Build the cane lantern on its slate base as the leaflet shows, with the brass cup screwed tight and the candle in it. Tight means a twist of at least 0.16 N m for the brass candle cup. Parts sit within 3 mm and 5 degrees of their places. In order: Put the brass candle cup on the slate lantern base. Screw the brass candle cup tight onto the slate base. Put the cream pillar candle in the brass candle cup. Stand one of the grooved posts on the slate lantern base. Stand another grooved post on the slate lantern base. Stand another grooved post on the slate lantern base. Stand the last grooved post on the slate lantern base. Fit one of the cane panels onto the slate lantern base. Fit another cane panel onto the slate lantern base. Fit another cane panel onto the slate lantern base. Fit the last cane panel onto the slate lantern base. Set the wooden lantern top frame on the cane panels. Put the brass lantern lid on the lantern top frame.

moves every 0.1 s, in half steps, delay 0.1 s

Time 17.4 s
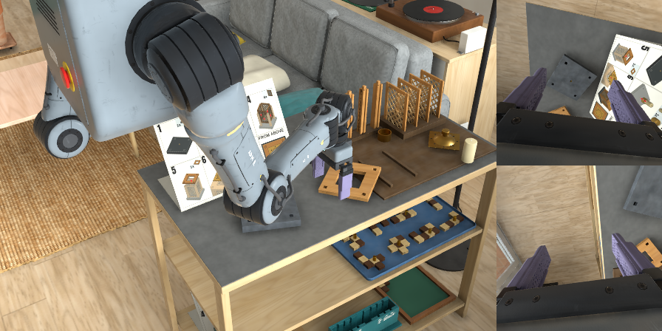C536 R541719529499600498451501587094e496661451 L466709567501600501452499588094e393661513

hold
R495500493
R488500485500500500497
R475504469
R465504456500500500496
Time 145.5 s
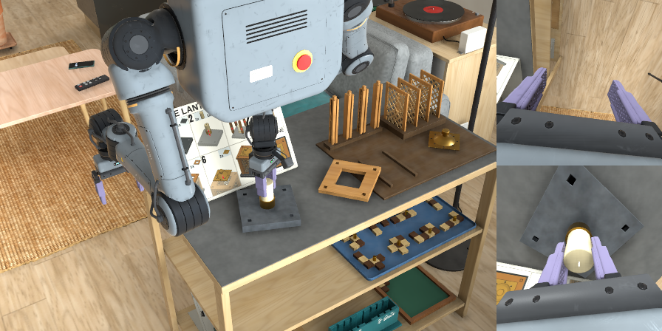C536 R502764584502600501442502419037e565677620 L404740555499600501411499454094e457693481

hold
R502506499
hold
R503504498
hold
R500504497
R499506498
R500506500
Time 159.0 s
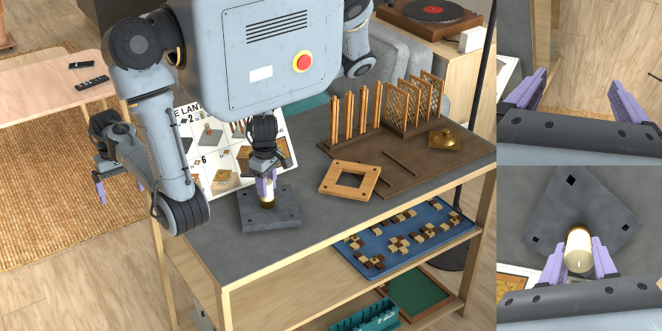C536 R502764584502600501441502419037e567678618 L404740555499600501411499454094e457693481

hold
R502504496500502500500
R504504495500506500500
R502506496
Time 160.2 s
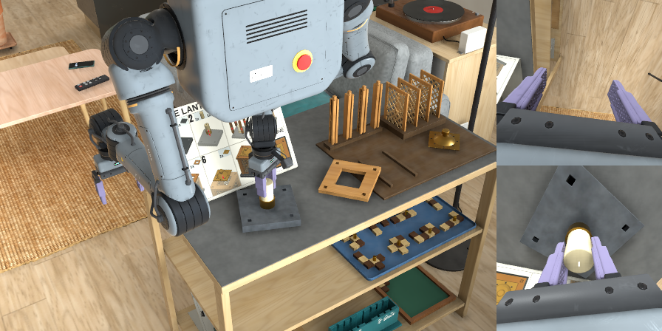C536 R502764584503600500441502419037e566678618 L404740555499600501411499454094e457693481

R500504500500494500500
R501506502
R503504500500504500500
R504504499500508500500
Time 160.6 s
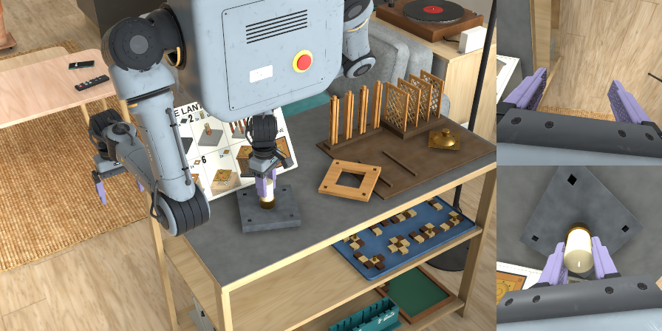C536 R502764584502600500443501418037e567678618 L404740555499600501411499454094e457693481

hold
R502506499499496498500
R502506496499492498500
hold
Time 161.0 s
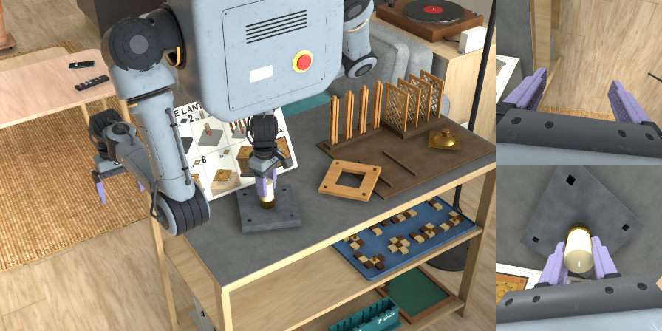C536 R502764584502600500441501419037e567678618 L404740555499600501411499454094e457693481

R504504495500502500500
R501504494499506498500
hold
R498506494499498498500
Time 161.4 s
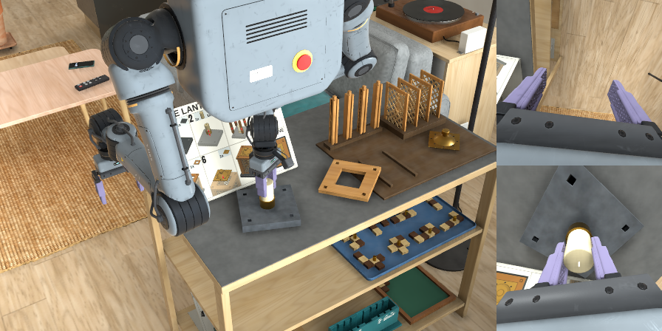C536 R502764584502600500441502419037e567678618 L404740555499600501411499454094e457693481

R498506494500494500500
hold
R498504497497502500500
R498504497497506500500
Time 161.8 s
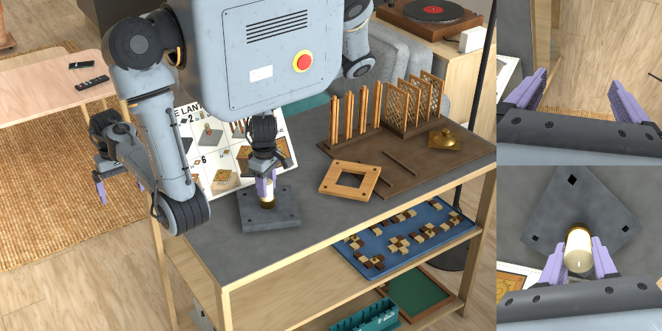C536 R502764584502600501443502418037e566678618 L404740555499600501411499454094e457693481

hold
hold
R499500498500500500500
hold
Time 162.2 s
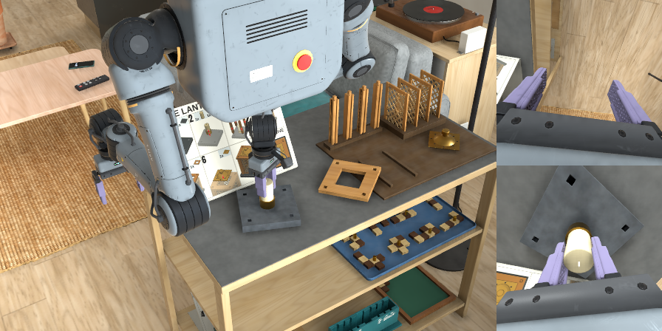C536 R502764584503600500441502419037e566678618 L404740555499600501411499454094e457693481

hold
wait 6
R500500500500500500517
hold
hold
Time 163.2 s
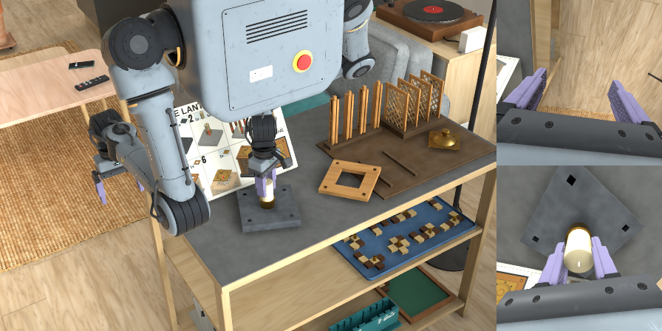C536 R502764584503600501442502419039e566678618 L404740555499600501411499454094e457693481

hold
R500500500
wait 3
R500496500 L500496500
R500486500e500484500 L500486500e500486500
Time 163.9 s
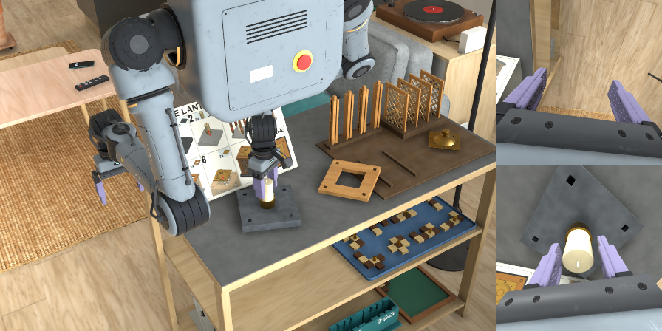C536 R502764584503600501442502419054e566678618 L404740555499600501411499454094e457693481

R500470500e500468500 L500470500e500468500
R500456500e500458500 L500456500e500458500
R500448500e498458501 L500448500e498458501
R500452500e498458501 L500452500e498460501
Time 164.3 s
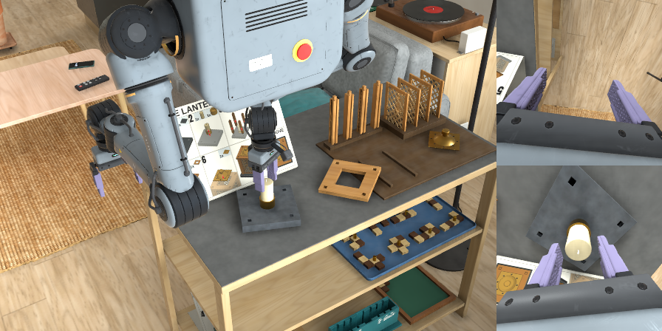C536 R502756584503600501442502419054e566673618 L404732555499600501411499454094e457687481

R498460501e500460500 L500460500e500460500
R500462500e500460500 L500462500e500460500
R500460500e500460500 L500462500e500460500
R500460500e502460499 L500462500e500460500
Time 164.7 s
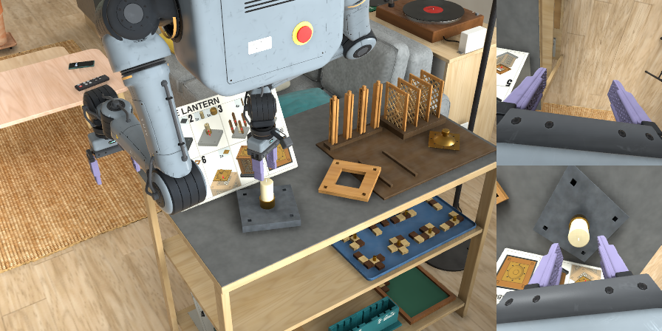C536 R502746584503600501442502419054e566664618 L404722555499600501411499454094e457678481

R500464500e502460499 L500462500e500460500
R502472499e502460499 L500470500e500460500
R500484500 L500486500
hold
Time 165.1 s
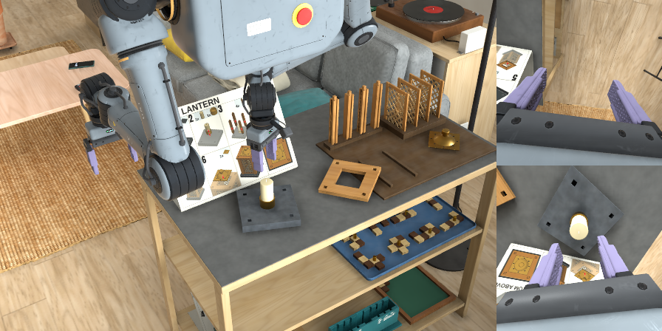C536 R502739584503600501442502419054e566655618 L404715555499600501411499454094e457669481

hold
hold
hold
R507498510500502500500 L500498500
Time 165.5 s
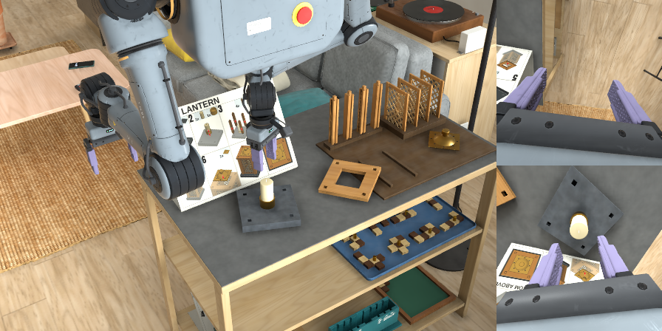C536 R502739584503600501442502419054e566654618 L404715555499600501411499454094e457668481

R516496521500504500503
R527494535500504500500
R534492544500506500497
R543490556500508500500
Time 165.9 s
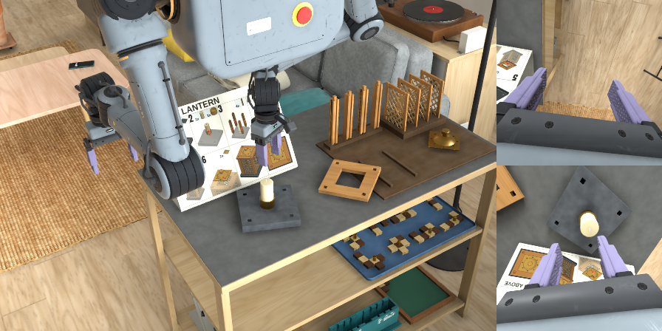C536 R507738590503600501439502421054e570651619 L404715555499600501411499454094e457668481

R547490562500510500495e558452516
R552490564500510500500
R550490565498510501500
R550490565498510501500
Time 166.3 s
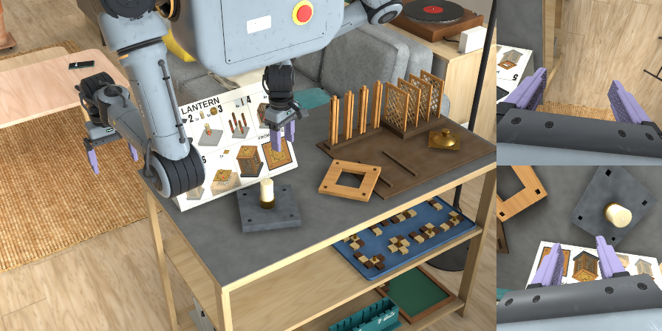C536 R517736603503600500434502425050e582642623 L404715555499600501411499454094e457667481

R548488566501510502497
R547490565501510502500
R549490563500510500500
R548490566500510500500
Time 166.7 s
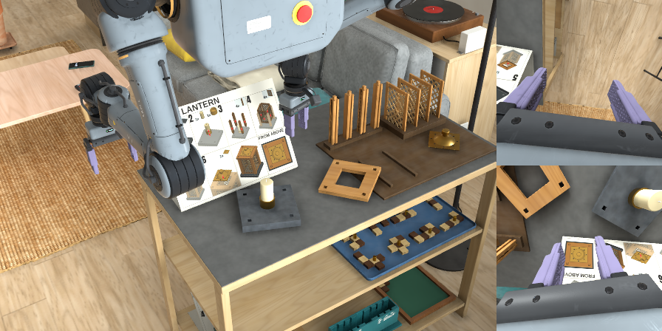C536 R528733618502600500428501431047e594632623 L404715555499600501411499454094e457667481

R548490566500510500497
R547490565500512500500
R547488565500510500500
R550490565500510500500e520466503
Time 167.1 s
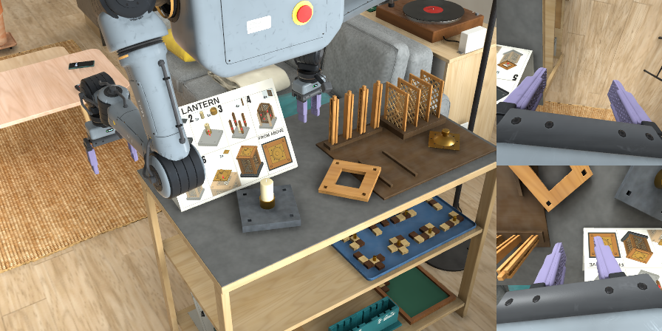C536 R539731632502600500422501437044e601624623 L404715555499600501411499454094e457667481

R549490563500510500497
R549490563500510500507
R549490563500510500500
R549490563500510500500
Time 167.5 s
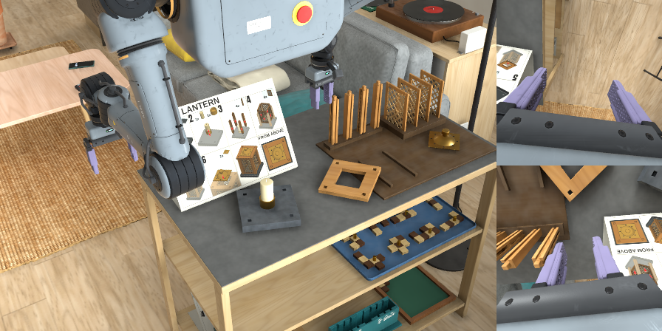C536 R550729647502600499418501443041e605618623 L404715555499600501411499454094e457668481

R549490563500510500497
R541490557500510500500
R535492546500508500500
R524496532502504499507
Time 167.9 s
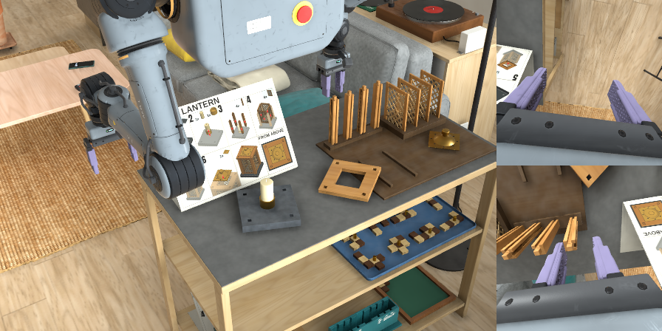C536 R560726660502600499414501449040e606615623 L404715555499600501411499454094e457668481

R515498519502502499500
R506498508
hold
hold
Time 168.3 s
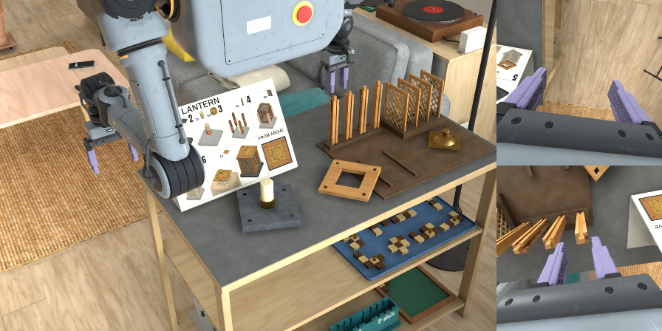C536 R563726663502600499413501451038e606614623 L404715555499600501411499454094e457668481

hold
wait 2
R497506500500500500503
R497514500
R494526499500502500495
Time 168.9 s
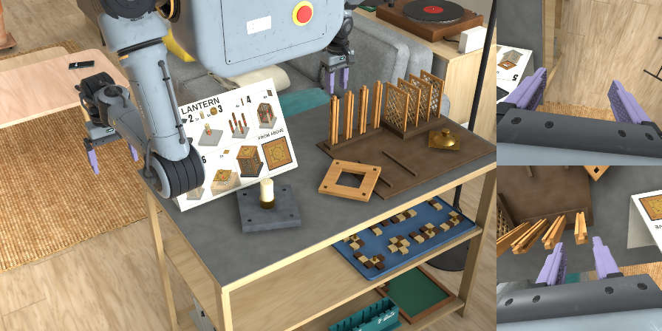C536 R562727663502600499413501451041e606614623 L404715555499600501411499454094e457668481

R494534499
R494542499
R498544501501500502500
R500546500
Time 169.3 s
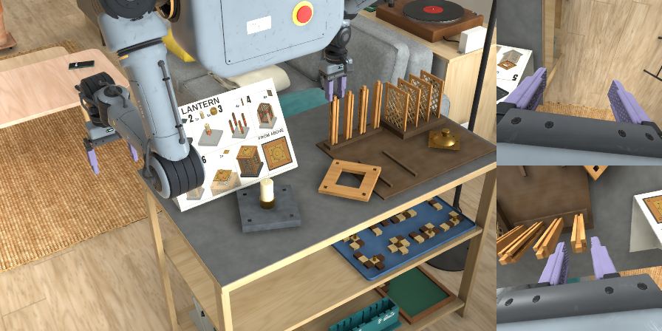C536 R561735663502600499413501451036e603619624 L404715555499600501411499454094e457668481

R502548499
R500542500
R500534500e482516506
R500522500
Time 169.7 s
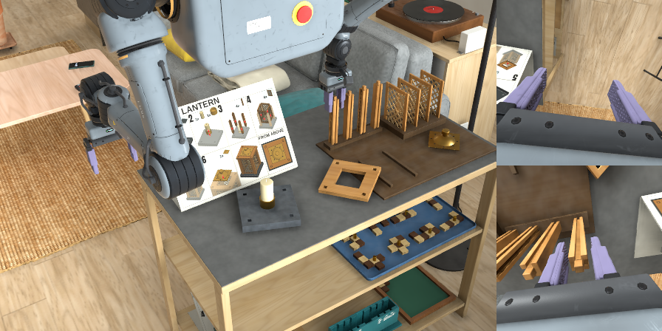C536 R561745663501600499413501451036e599625624 L404715555498600501411499454094e457668481

R498512501
R502506499
hold
hold
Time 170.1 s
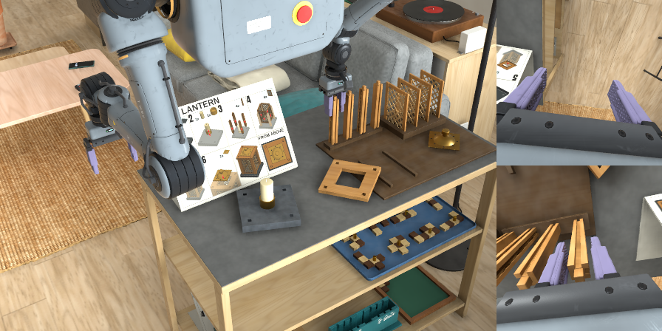C536 R561747663501600500413501451036e597626625 L404715555499600501411499454094e457668481

hold
R500500500500500500464
hold
hold
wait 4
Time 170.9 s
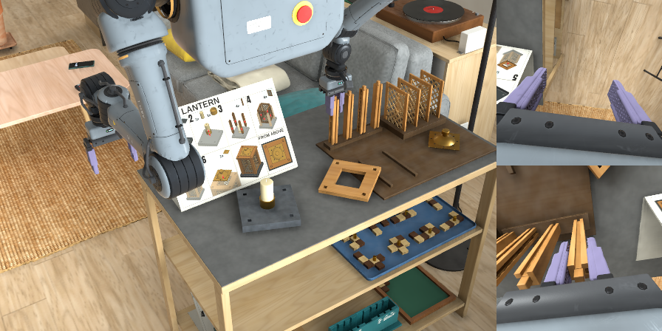C536 R561747663501600500413501451025e597626625 L404715555499600501411499454094e457668481

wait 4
R498496501
R498494501
R500490500
R500488500
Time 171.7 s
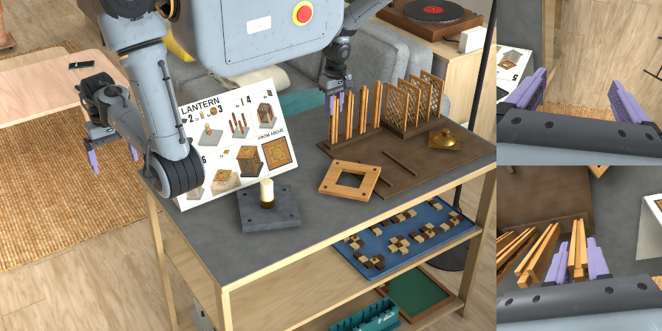C536 R561746663501600500413501451025e597626625 L404715555499600501411499454094e457668481

R500488500
R500488500
R500488500
R500488500
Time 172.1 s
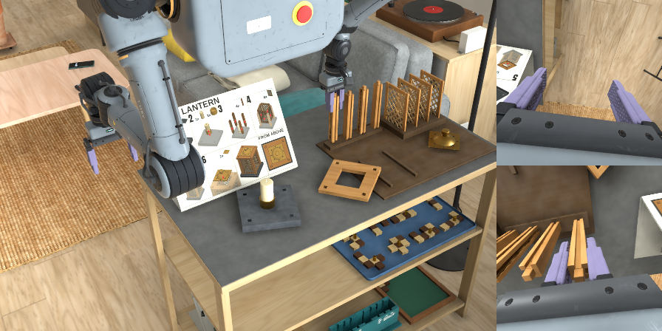C536 R561744663501600500413501451025e599624625 L404715555499600501411499454094e457668481

R500488500
R500488500
R501490502
R500490500
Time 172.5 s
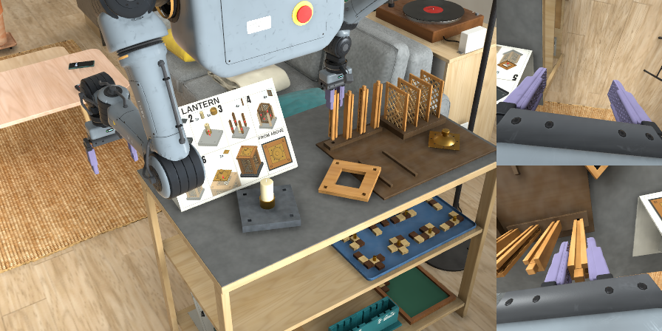C536 R561741663501600500413501451025e600623624 L404715555499600501411499454094e457668481

R499488498
R500488500
R500490500
R500490500
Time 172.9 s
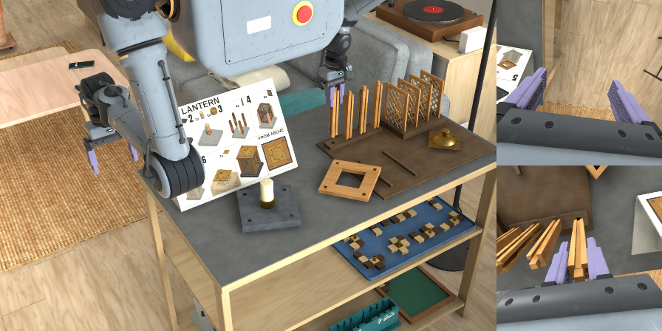C536 R561739663501600500413501451025e601621624 L404715555499600501411499454094e457668481

R500492500
hold
R500498500
hold
hold
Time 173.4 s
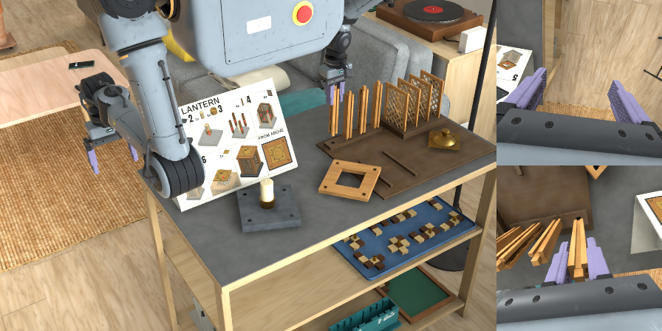C536 R561737663501600500413501451025e602620624 L404715555499600501411499454094e457668481

hold
R494498492500498500500
R487496480500494500500
R479492466500488500500
R471490452499482498500
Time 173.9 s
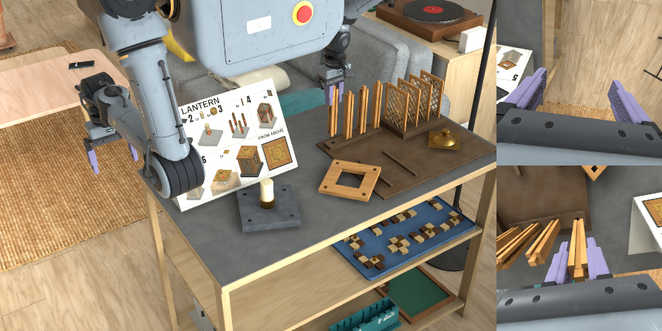C536 R560737661501600500414501450025e602620624 L404715555499600501411499454094e457668481

R463490442499480498500
R457490437500478500500
R455488438500476500500
R452490441498476501500
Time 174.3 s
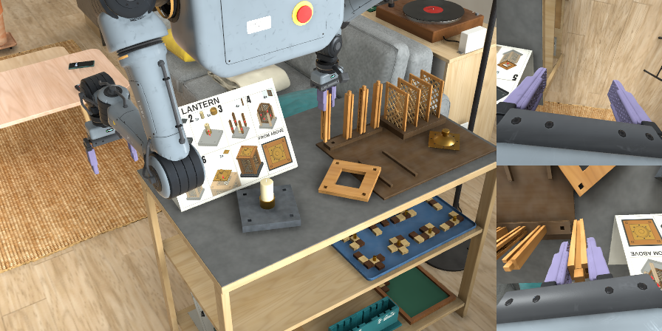C536 R552735649502600500422502437025e603620623 L404715555499600501411499454094e457668481

R449494446498474501500
R445498449500472500500e476518511
R441502452500472500500
R439502456500472500500
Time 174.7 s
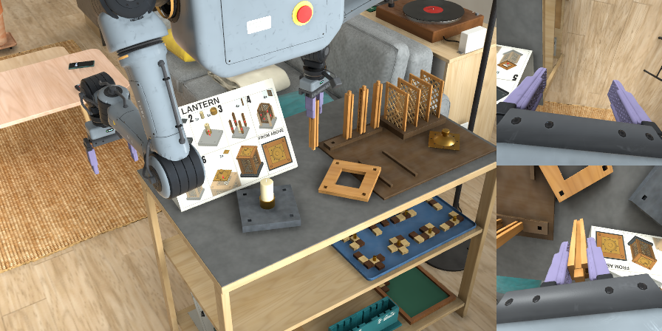C536 R541733637502600500437501423025e601623624 L404715555499600501411499454094e457668481

R440502455500472500500
R440502458500470500500
R440502458500470500500
R440504458500472500500
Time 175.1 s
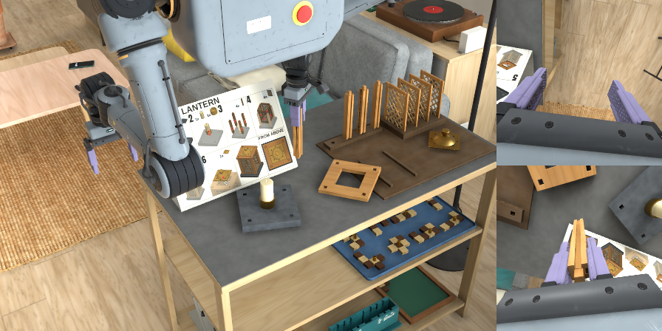C536 R525734626502600501458501409025e590631627 L404715555499600501411499454094e457668481

R440504458500472500500
R440502458500472500500e443528511
R440502458500472500500
R440504458500472500500
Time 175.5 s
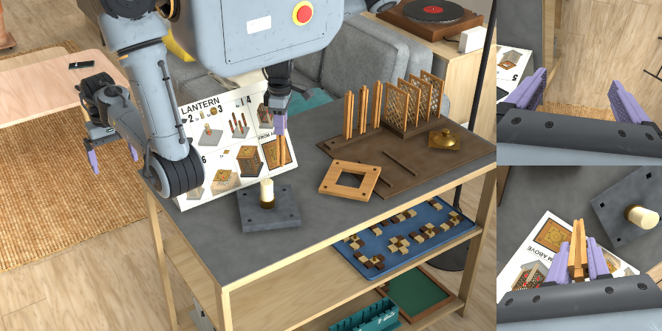C536 R513734618501600501476501403025e581636628 L404715555499600501411499454094e457668481

R440504455500470500500
R439504456500472500500
R440510458500478500500
R442514457500482500500
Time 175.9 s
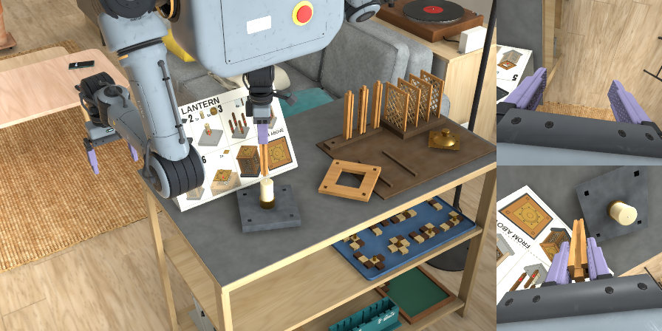C536 R500735608501600501498501400025e567643628 L404715555498600501411499454094e457668481

R447514460500486500500
R456512468500490500500e451514492
R470510480498494501500
R481506489
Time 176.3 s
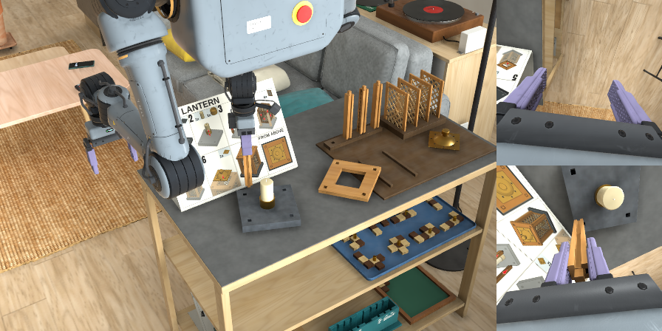C536 R488739600501600502509501400025e554648626 L404715555498600501411499454094e457667481

R494502495500498500500
hold
hold
hold
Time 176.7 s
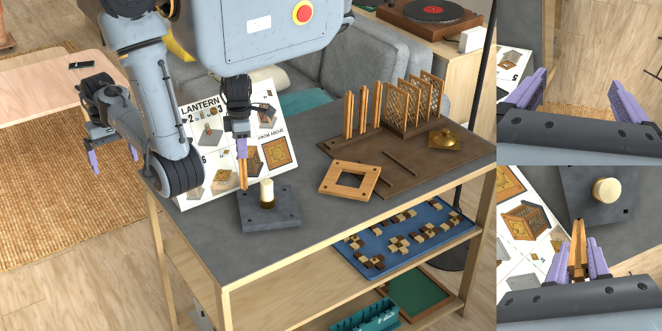C536 R486739598501600501511501401025e552649625 L404715555499600501411499454094e457667481

R500502500
R499504498
R500508497
R500510497
R502508499
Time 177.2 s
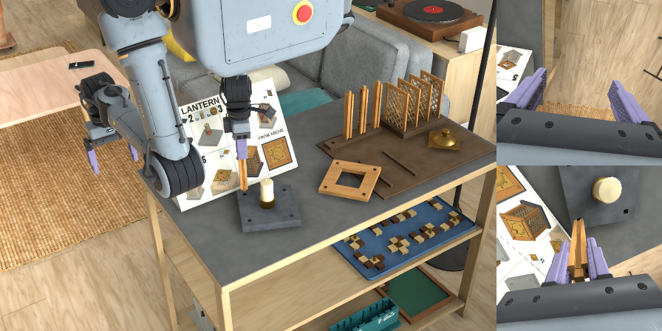C536 R485740598501600501511501401025e552649625 L404715555499600501411499454094e457667481

R500506500
hold
R500504500
R500504500
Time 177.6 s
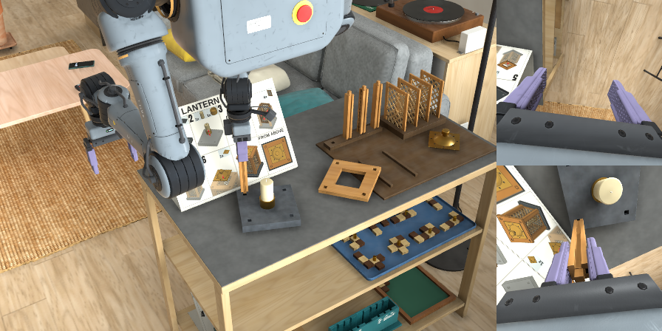C536 R486742598501600501511501401025e552650625 L404715555499600501411499454094e457667481

R500504500
R500504500
R500504500
R500504500
